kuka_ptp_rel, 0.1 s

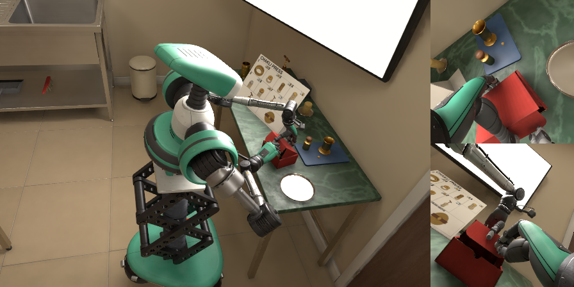R joints 52 32 -95 110 -60 -61 107, 469 72 871, 76 38 -53, 47 24 85, 0, tips 15 44 123, 24 50 125, 6 50 124, -10 43 56, -22 42 51. L joints 58 27 -50 85 44 -96 50, 537 126 844, -43 -7 -90, -89 -16 43, 96, tips 16 20 118, 21 -114 119, 4 -115 120, -13 -113 119, -28 -106 101. Torso joints 246. Base. Camera -182 -894 1920, 24 69 -68, 96 -25 10

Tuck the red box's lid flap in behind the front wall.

R: PTP_REL {A1 -0.03, A2 -0.38, A3 0.10, A4 -1.06, A5 -0.28, A6 0.41, A7 0.63}
